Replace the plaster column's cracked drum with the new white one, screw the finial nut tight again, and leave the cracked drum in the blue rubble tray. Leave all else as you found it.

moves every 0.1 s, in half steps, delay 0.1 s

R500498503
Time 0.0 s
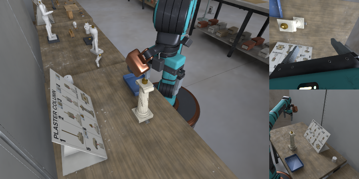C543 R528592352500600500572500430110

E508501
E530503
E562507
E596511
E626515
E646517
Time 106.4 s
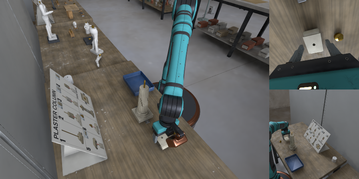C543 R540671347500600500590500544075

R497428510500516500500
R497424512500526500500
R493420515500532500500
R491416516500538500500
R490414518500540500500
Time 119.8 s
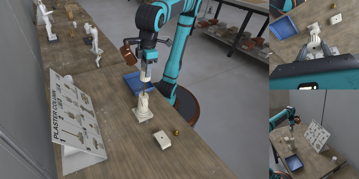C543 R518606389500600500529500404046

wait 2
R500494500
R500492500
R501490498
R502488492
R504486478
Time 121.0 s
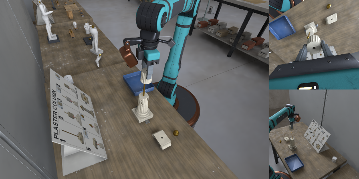C543 R518603378500600500529500404046

R509504400
R510504399
R508504398
R508508400
R506518412
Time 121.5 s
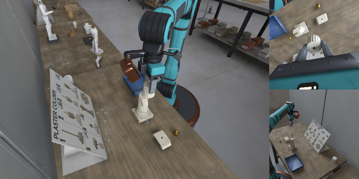C543 R520604357500600500529500404046

R506532426
R506550445
R506566460
R505584470
R502594480
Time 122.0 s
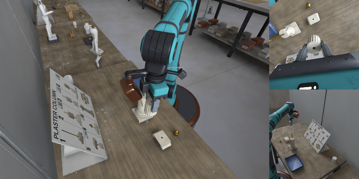C543 R521614343500600500529500404046

R500598485
R501598490
R500600492
R502600494
R500598494
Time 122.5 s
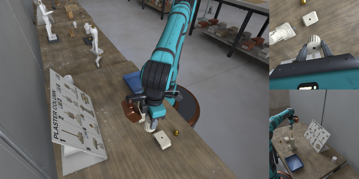C543 R521635339500600500529500404046

R500592494
R500584494
R499578496
R501570498
R500562500
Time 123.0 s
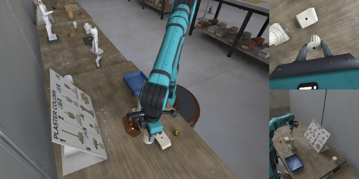C543 R521654338500600500529500404046

R501556502
R501552504
R499544504
R499536504
R497524503
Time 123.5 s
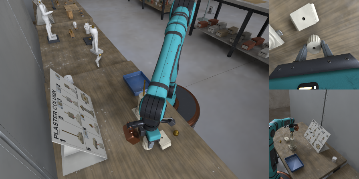C543 R521666338500600500529500404046

R499516502
hold
hold
hold
hold
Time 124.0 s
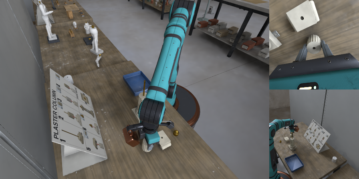C543 R521669338500600500529500404046

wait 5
R499498502
R499500502
hold
R499502502
hold
R499502504
R499502502
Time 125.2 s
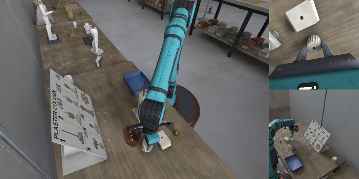C543 R521670337500600500529500404046

R501502502
R501502502
R501502502
R499502504
R499502504
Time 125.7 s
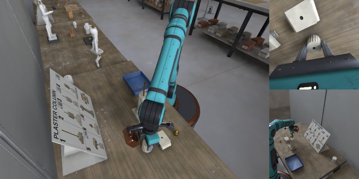C543 R521671338500600500529500404046

R499504504
R501504502
R501504502
R501502502
R499502502
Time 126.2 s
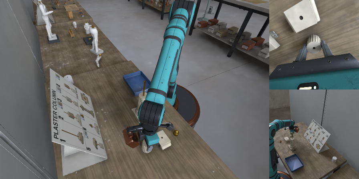C543 R521673338500600500529500404046

hold
R499502502
R499496502
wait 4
R501498502
R501498502500500500524
hold
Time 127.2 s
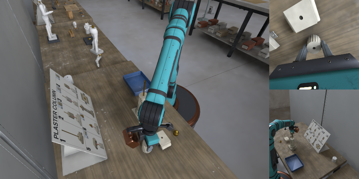C543 R521673338500600500529500404050

hold
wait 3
R499492502
R499488502
R499476502
R499466502
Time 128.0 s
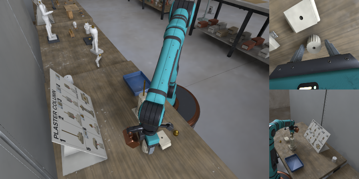C543 R521672338500600500529500404070

R499450502500502500500
R501440504498504499500
R500428508499510498500
R500422515499516496500
R501416517500524494500
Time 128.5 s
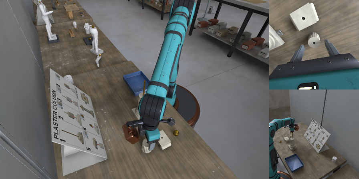C543 R521661338501600499526499403070

R503412521500530492500
R505408524500534492500
R504406525500536490500
R503406525499538490500
R504406526499540488503
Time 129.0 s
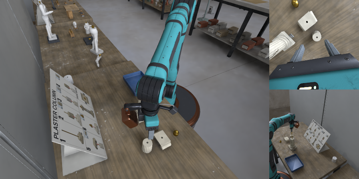C543 R521643342506600498503498400070

R504408524498540488500
R505408524499538488500
R503404524499538490500
R502406526500540490500
R502410528500540490500
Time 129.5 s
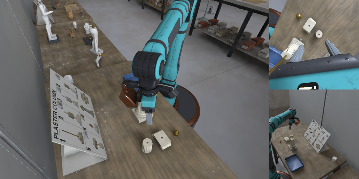C543 R522624347513599494475498403073

R504418534499538488500
R503430544496536489500
R500442556495534487500
R497460571491534487500
R493474582490532485500
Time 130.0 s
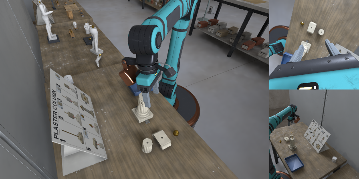C543 R522608355519597488449499414073

R490486591489532486500
R488490596488530486500
R489492598489530486500
R491494599488528486500
R493500587489528488500
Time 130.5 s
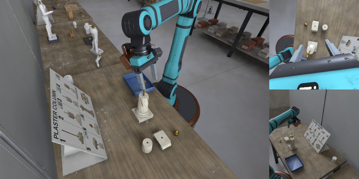C543 R520606374525593474431499428073

R493506575490524490500
R494520557493520490500
R494530540494516492503
R498542522495512496500
R500548510497510498500
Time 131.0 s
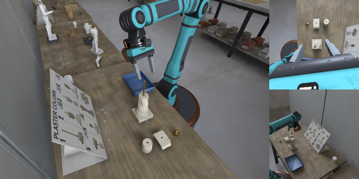C543 R518609387527589464420500440076

R502552504
R500552503498504499500
R502550504
R502546504
R503544502
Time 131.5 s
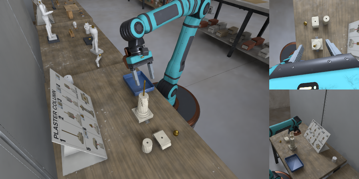C543 R518620388527588462418500443076

R503544502
R502544501
R502542501
R502542501
R502540501
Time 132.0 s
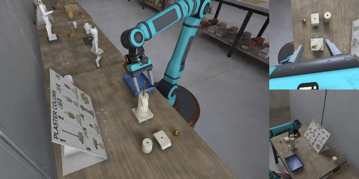C543 R519630388527588462418500443076

R502536501
R502530501
R500520503
R500514503
hold
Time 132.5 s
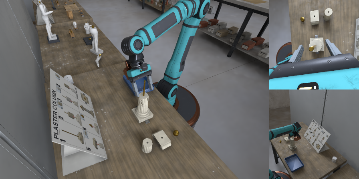C543 R519637388527588462418500443076

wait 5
R502498501
hold
hold
R502500501500500500496
R502504501
R502508501500502500496
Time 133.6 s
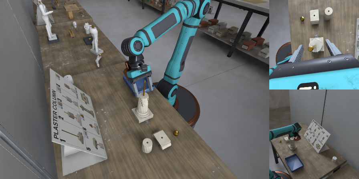C543 R519638388527588462418500443072

R500510500
R499512502
R500512500
R502512501
R502512501
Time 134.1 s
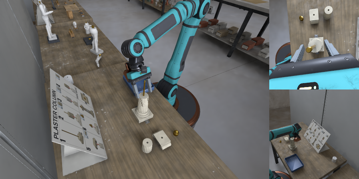C543 R518640388527588462418500443068

R502512501
R502512501
R502512501
R502510501
R500510500
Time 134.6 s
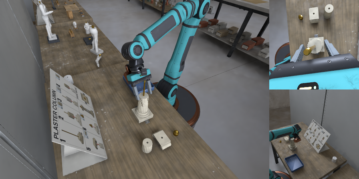C543 R519643388527588462418500443068

R500510500
R500512500
R502512501
R502512501
R502512501
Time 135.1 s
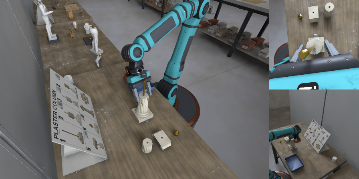C543 R518646388527588462418500443068

R502512501
R502512501
R502510501
hold
hold
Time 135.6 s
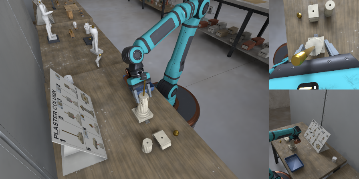C543 R519649387527588461418500443068

R501498503
hold
hold
R500498500498500499496
hold
R502498501500500500496
